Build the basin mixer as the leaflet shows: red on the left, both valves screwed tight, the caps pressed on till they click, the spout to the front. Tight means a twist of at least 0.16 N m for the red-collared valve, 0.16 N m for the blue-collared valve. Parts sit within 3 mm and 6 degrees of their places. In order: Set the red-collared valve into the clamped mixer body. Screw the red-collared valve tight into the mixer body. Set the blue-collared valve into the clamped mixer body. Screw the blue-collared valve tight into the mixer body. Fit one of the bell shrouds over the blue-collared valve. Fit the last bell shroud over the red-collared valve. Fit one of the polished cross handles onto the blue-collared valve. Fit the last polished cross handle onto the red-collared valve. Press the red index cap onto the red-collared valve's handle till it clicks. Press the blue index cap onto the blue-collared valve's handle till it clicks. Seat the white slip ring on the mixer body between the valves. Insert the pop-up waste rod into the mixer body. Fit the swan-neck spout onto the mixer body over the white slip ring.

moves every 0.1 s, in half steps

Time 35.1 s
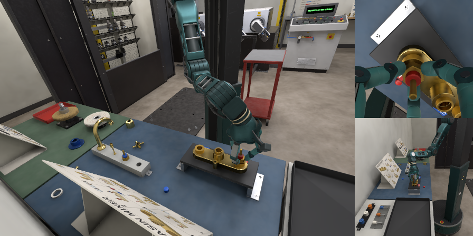C532 R544613357500600501405499531024t500479651i517510651m482510651e516558425

R503498500498612501500m510493495
R500498500500614500500m510493495
R502498499499606498500
R503498497497566500500
R503498497497524500500
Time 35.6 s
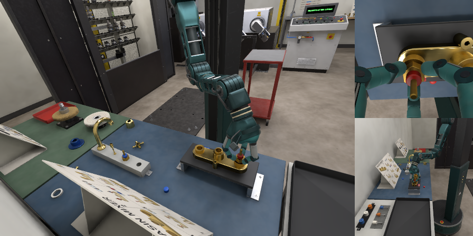C532 R544613357500600500457500590024t500480651i517510651m482510651e519564435

hold
hold
R502498499501494502500t500506497i493496496m508494496
R502498499501490502500t500502499i498499499m503498499
R502498499500486500500t500499500i501500500m499500500
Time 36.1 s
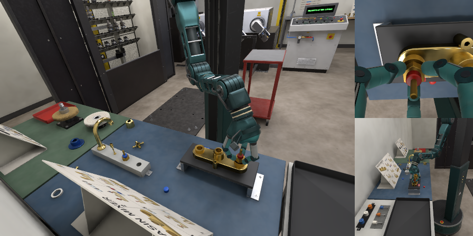C532 R544613357500600500454500589025t500479652i518510651m482511652e519564436

R502498499500478500500t500499500m499501500
R500500500501444502500t500498500i501501500m499501500
R500500500503406500500t500497500i502501500m498501500
R500500500503388500500t500497500
R499500498502386499500
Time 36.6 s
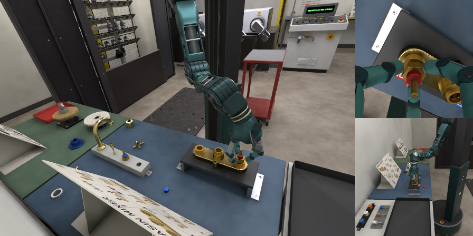C532 R544612357499600500408499538032t500475652i521512652m478512652e517561430

R499500498502386499500m499500499
R500500500502384499500t500499500i501501500
R501500502502386499500i502501500m499501500
R501500502503388500500t500498501
R501498502503394500500i502501501m499501501
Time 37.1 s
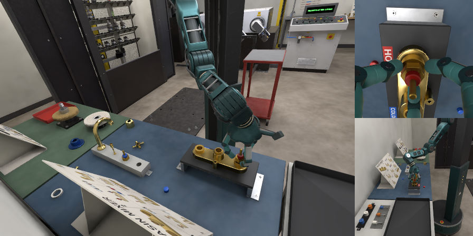C532 R544613356499600499420499439035t500474652i522513652m478513652e519547412

R502498499502402499500
R500498500502430499500
R501498502501466502500
Rm499500500
R498498501500500500500
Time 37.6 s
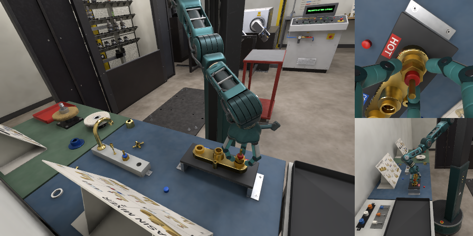C532 R544612356499600500452500412037t500473653i524514653m477513652e523533402

hold
hold
R500502500500502500500t500501500i499500500
R501502502500506500500t500506500i494497500m505497500
R501502502500510500500t500511500i490494500m510494500
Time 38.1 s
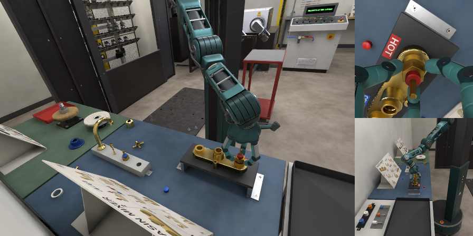C532 R544613357500600500449500414032t500476653i521512653m478512652e523534403

R500500500500514500500t500503499i496498499m503498499
R498500501500526500500t500506497i493496496m507496496
R499500498500560500500t500509495i489494493m512493493
R499500498498592501500t500507497i492495496m508495496
R500498500497610500500i493496497m507496497
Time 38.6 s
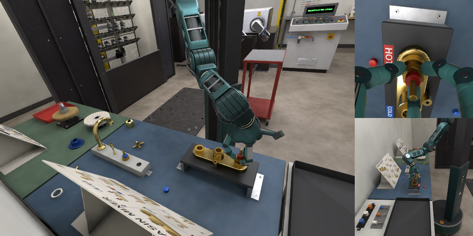C532 R544613357499600500413499451024t500479652i517510651m482510651e519545411

R500498500499614498500t500508497i492495497m508495497
R500498500499614498500t500509496i491494495m510494495
R500498500499614498500t500510496i489493495m511493495
R501498502497614500500
R501498502498612501500
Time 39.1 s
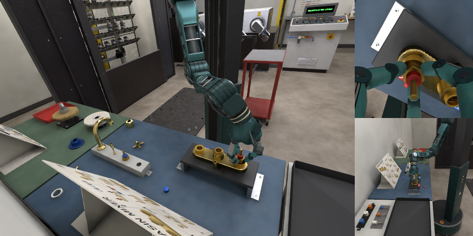C532 R544613357499600500414499552024t500480652i517510652m482510651e517560429

R501498502500610500500i489493494
R500498500499602498500
R502498499497564500500
R503498500498526501500
hold
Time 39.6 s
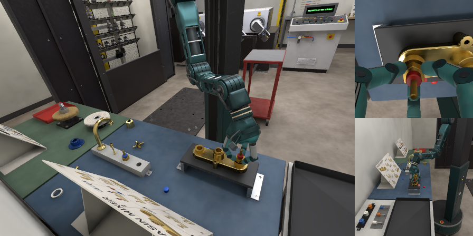C532 R544613357500600500459500591024t500480652i517510652m482510652e519564436

R502498499
R502498499500498500500t500507497i492495496m508495496
R502498499500494500500t500502499i497498499m503498499
R502498499500490500500t500499500i501500500m499500500
R502498499500486500500t500499500
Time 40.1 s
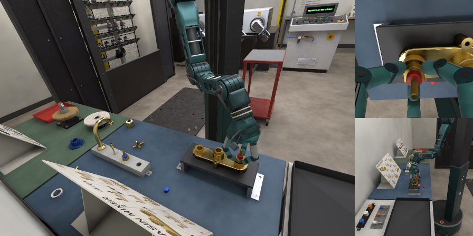C532 R544613357500600500454500589026t500479652i519511652m481511652e519564436

R500498500500476500500t500498500i501501500m499501500
R498500501501442502500t500497500i501501500m498501500
R498502501501406502500t500496500i502501499m497502500
R500502500503390500500i502501499
R500500500502388499500m499501500
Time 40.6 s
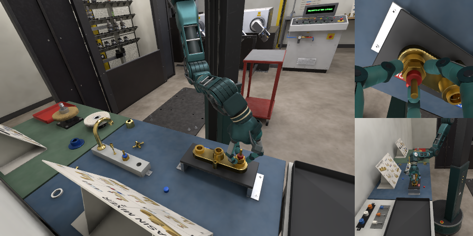C532 R544613357499600500408499538034t500475652i521512652m478513652e517561430

R499500498502386499500
R499500498502386499500t500499500i502501500
R502498499502386499500m499500500
R502498499502388499500
R500498500500396500500t500499501i501501501
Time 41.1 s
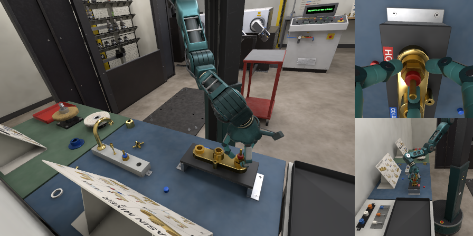C532 R544613356500600500420500440036t500474652i523513652m477513652e519547412

R500500500500404500500
R501500502501428502500t500499500
R501496502501464502500m499500500
hold
R498500501
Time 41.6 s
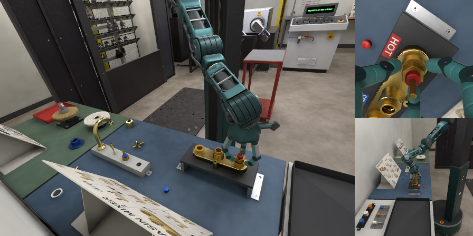C532 R544613357499600500452499412038t500473652i524514653m477514652e523534403

hold
hold
R500500500500506500500t500505500i495497500m504498500
R500500500500510500500t500511500i490494500m509495500
R501502502500516500500t500504500i497498499m503499500
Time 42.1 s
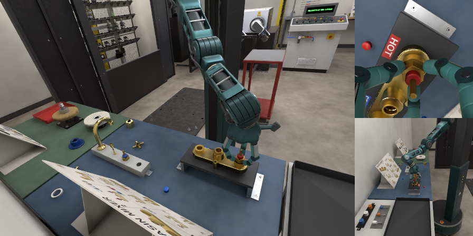C532 R544613357499600500447499415026t500478653i518511653m481511653e523535403

R501500502500526500500t500503498i494497497m505497498
R499502498499558498500t500506496i491495495m509495495
R499502498499592498500t500510496i488493494m513492493
R498500501499610498500
R498500501499614498500
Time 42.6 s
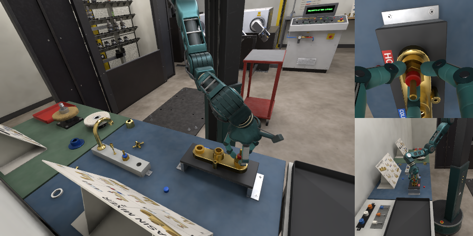C532 R544613356499600500405499470024t500479652i517510651m482510651e518549415

R501500502500614500500
R501500502500614500500
R501500502499614498500
R501500502497614500500
R501500502498612501500
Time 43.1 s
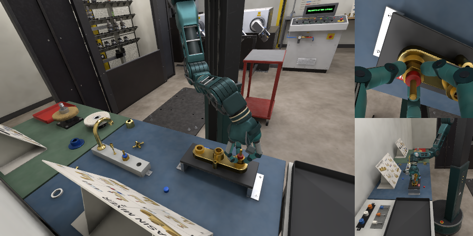C532 R544613357500600500427500568024t500479652i517510651m482510651e517562431

R503498500498602501500
R503498500498564501500
R503498500498524501500
hold
hold
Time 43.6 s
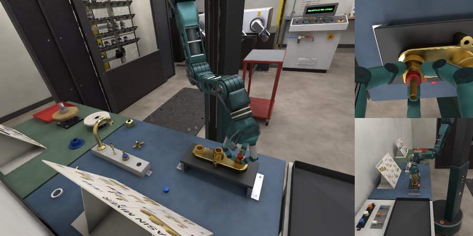C532 R544613357500600500458500591024t500479652i517510651m482510651e519564436

R503498500500494500500t500506497i492495497m509494496
R503498500500490500500t500502499i497498499m503498499
R502498499501488502500t500499500i501500500m499500500
R502498499501480502500t500499500m499501500
R502500499501446502500t500498500i501501500m498501500
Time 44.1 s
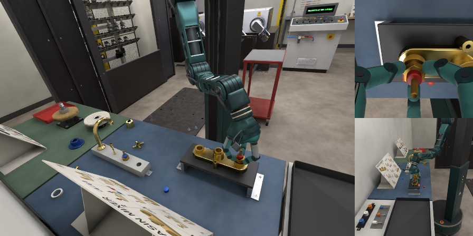C532 R544613357500600500446500584027t500478652i519511652m481511652e519563435

R500502500501408502500t500497500i501501499m498501500
R500500500500390500500t500497500i502501499
R499500498499388498500
R500500497500398497500
R502498499502416499500i501500500m499501500
